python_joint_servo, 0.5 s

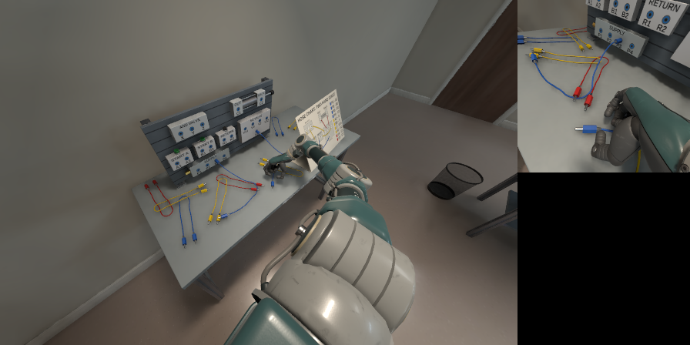R joints 7 59 0 46 107 -77 -59, 402 -537 792, -14 42 -90, 95 31 0, 15, tips 18 26 106, 17 68 108, 6 43 74, -10 40 66, -21 39 59. Torso joints 728. Base. Head -50 48. Camera 102 -67 1447, 43 -51 -75, -77 -64 0
arm.servo_j([0.131, 1.025, 0.008, 0.801, 1.864, -1.341, -1.037])
arm.gripper.move(0.015)
arm.move_thumb(0.018, 0.026, 0.106)
arm.move_index(0.017, 0.068, 0.108)
arm.move_middle(0.006, 0.043, 0.074)
arm.move_ring(-0.010, 0.040, 0.066)
arm.move_little(-0.021, 0.039, 0.059)
torso.move(0.728)
base.move(0.000, 0.000, 0.000)
head.move(-0.874, 0.836)

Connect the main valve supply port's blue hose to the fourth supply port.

arm.servo_j([0.280, 0.950, -0.094, 0.637, 1.785, -1.447, -1.243])
arm.move_thumb(0.017, 0.026, 0.106)
arm.move_middle(0.006, 0.044, 0.074)
head.move(-0.872, 0.837)
